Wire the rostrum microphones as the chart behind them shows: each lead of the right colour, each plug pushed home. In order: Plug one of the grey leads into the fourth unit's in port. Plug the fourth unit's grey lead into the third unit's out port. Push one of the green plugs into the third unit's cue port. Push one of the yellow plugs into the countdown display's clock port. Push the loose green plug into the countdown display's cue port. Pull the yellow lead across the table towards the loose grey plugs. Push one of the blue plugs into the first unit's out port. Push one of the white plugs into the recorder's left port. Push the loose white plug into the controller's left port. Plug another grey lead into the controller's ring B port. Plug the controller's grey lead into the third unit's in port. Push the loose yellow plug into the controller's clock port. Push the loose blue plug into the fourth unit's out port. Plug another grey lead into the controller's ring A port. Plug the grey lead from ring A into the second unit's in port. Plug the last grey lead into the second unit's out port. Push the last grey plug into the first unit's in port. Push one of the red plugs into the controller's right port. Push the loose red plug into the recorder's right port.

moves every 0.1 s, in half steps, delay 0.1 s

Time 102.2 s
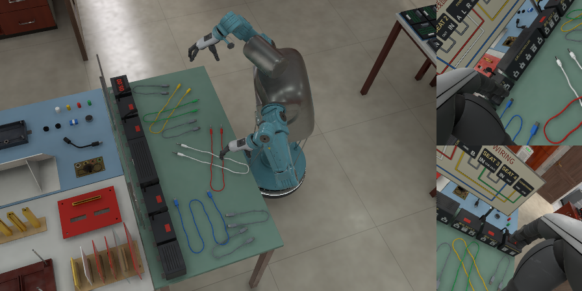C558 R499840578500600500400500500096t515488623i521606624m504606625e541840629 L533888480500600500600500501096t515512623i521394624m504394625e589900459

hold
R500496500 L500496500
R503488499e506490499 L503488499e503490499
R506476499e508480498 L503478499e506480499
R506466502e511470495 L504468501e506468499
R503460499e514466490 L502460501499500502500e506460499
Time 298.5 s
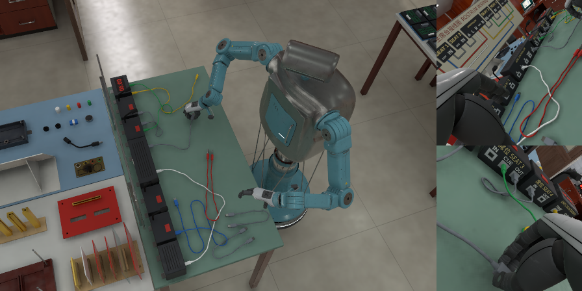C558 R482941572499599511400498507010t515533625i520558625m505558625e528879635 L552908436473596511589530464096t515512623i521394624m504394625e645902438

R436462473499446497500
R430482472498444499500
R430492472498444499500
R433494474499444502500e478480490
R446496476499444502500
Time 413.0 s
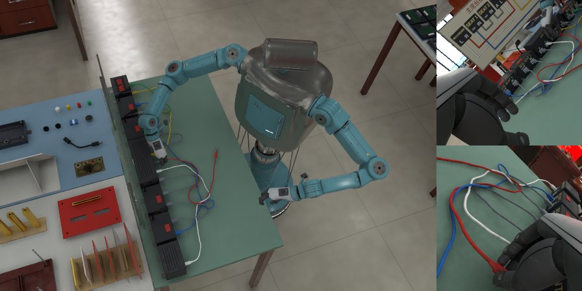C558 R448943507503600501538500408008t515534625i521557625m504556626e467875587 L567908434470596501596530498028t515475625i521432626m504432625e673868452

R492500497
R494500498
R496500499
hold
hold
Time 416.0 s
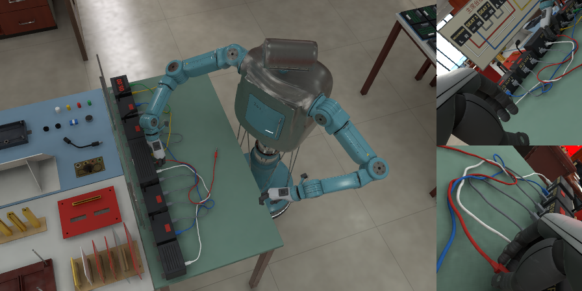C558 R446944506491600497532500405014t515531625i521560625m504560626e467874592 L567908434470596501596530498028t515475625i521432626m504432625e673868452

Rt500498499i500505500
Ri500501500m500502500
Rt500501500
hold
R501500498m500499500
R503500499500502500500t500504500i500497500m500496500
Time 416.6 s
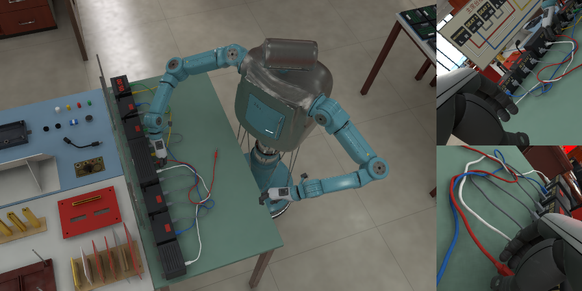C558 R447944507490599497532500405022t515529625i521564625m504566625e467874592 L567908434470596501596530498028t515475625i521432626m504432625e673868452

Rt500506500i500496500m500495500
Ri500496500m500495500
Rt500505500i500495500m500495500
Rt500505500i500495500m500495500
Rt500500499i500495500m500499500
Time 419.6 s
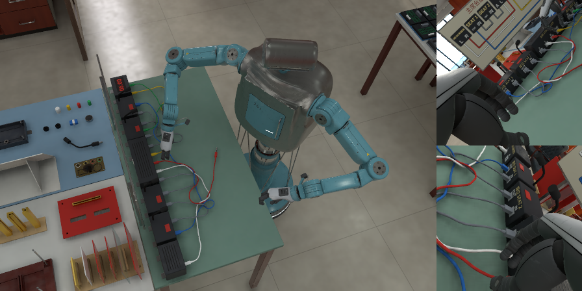C558 R457932510495600501471499404025t516527624i521567625m504567626e467869604 L567908434470596501596530498028t515475625i521432626m504432625e673868452

R530500509497554498500
R530502509497554498500
R530502509497554498500
R532504510497552498500
R532504510496552499500
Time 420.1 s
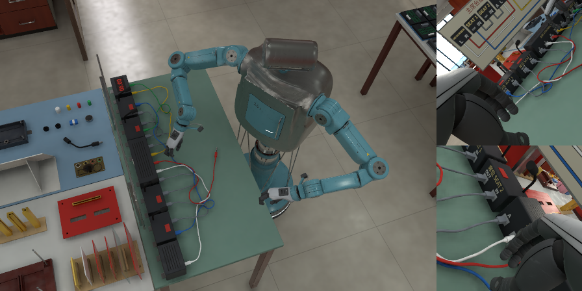C558 R465932512497600500429498430026t515527624i521567625m504567626e471877602 L567908434470596501596530498028t515475625i521432626m504432625e673868452

R532506510497554501500
R532508510498554499500e518542464
R532510510498552499500
R530510509497548501500
R521508505497530501500
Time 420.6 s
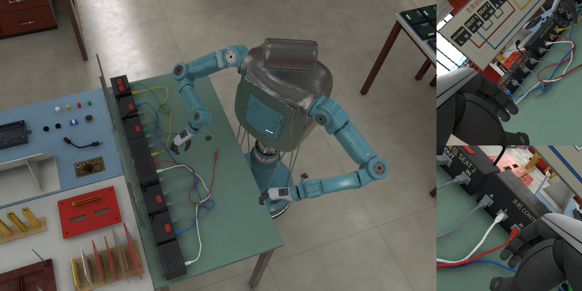C558 R474934515497600497404496471026t515527624i521567625m504567626e476888594 L567908434471596501596529498028t515475625i521432626m504432625e673868452

R507502500500510500500
R500500500
hold
B500501499
B499507493
B497519483
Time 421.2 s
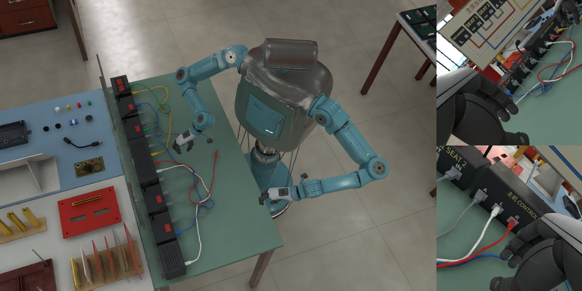C558 R475934515497600497403496475026t515527624i521567625m504567626e478889593 L567908434471596501596529498028t515475625i521432626m504432625e673868450

B495532472
B494544462
B493553454
B492558448
B492560446
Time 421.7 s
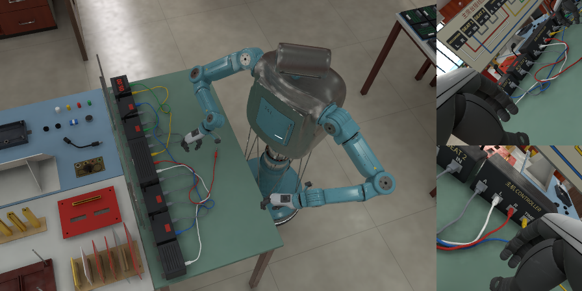C558 R489934519497600498401496489026t515527624i521567625m504567626e506889595 L569908426471596505594529485028t515475625i521432626m504432625e676868424

B493559447
B494554451
B494547457
B495538466
B496526476
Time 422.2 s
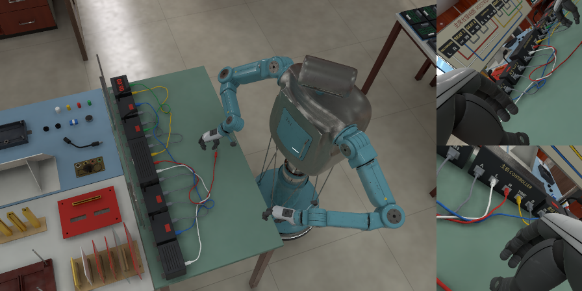C558 R508934520496600498400496508026t515527624i521567625m504567626e538889592 L570908413472596510590529468028t515475625i521432626m504432625e675868394

B498513488
hold
hold
hold
hold
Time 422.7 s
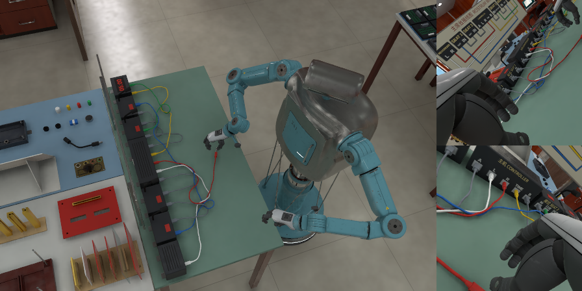C558 R511934520496600498401496511026t515527624i521567625m504567626e541889591 L569908412473596511589529465028t515475625i521432626m504432625e674868390

hold
hold
R500504500t500501500i500499500m500498499
R507526500t500503499i500498499
R516548498500502500500t500507499i499496499m500497499
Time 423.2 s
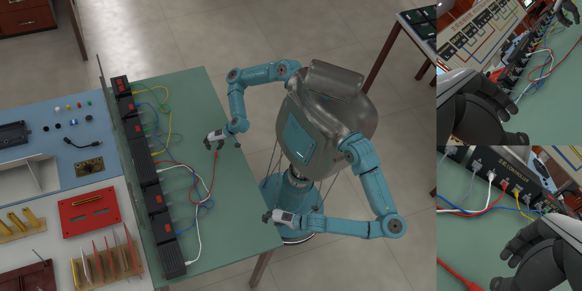C558 R512935520496600498401496511025t515527624i521567625m504566625e542890591 L569908411473596511589530465028t515475625i521432626m504432625e674868390

R516558498t500501500i500499500m500499500
R511556498t500504500i500498500m500499500
R507548500t500497501i500501501m500501501
R503534499m500501500
R502518501m500501500
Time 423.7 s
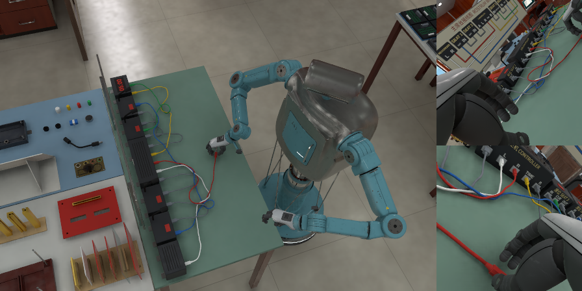C558 R515949519496600499401496512020t515530624i521565625m504565625e546895590 L569908411473596511589530465028t515475625i521432626m504432625e674868390

hold
Rt500504500i500494500m500495500
hold
Ri500493499m500495500
Rt501505500i500493500m500495500
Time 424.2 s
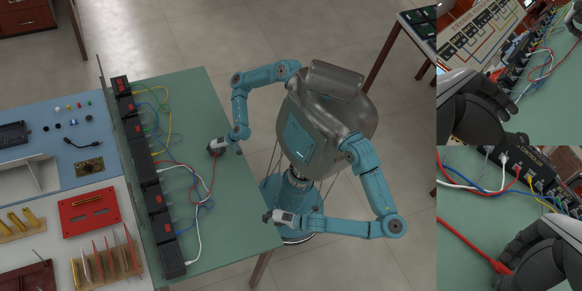C558 R515949519496600498401497512015t515531624i521561626m504561625e546895590 L569908411473596511589530465028t515475625i521432626m504432625e674868390

Ri500494500m500495500
Rt501505500i500497500m500495500
Rt501502499m500499500
Rt501509498i500494498m500499499
Rt502515496i499490497m500497498
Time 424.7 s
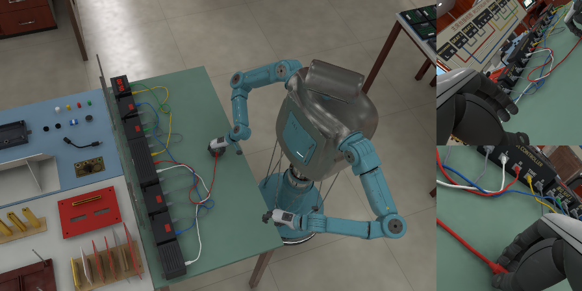C558 R515949519496600498401497512011t515531625i521557626m504557626e546895590 L569908411473596511589530465028t515475625i521432626m504432625e674868390

Rt502519494i499488496m500495498
hold
R494492501502496501500t502519494i499488495m501494498
R489468498503486499500t502518494e482478509
R485448490500472500500e473464518
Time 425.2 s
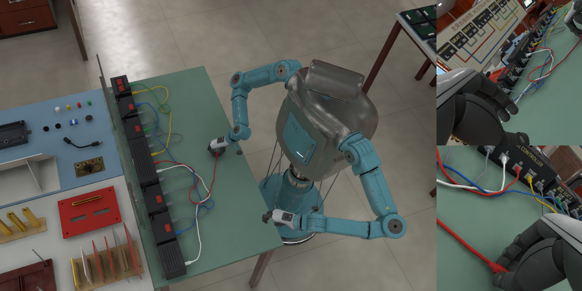C558 R514948519496600499400497509008t515533625i521555626m504557626e545893591 L569908411473596511589530465028t515475625i521432626m504432625e674868390

R481446482500460500500
R478456475499452497500
R478468473499448497500
R478478473500448500500
R476486471500448500500
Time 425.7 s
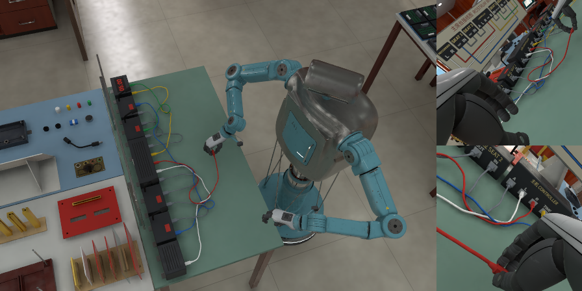C558 R509937513498600498405498469008t515533625i521555626m505557626e539883596 L569908411473596511589530465028t515475625i521432626m504432625e674868390

R477492470499448497500
R480496469499448497500
R480496469501448498500
R479496471500448500500e476472489
R479496471498448499500
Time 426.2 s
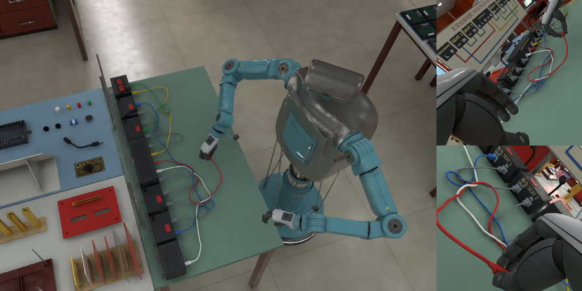C558 R504935505500600499430500428008t515533625i521555626m505557626e533876594 L569908411473596511589529465028t515475625i521432626m504432625e674868390

R477496470501448498500
R478496468501448498500
R478496468500448500500
R484498477500458500500
R493498488
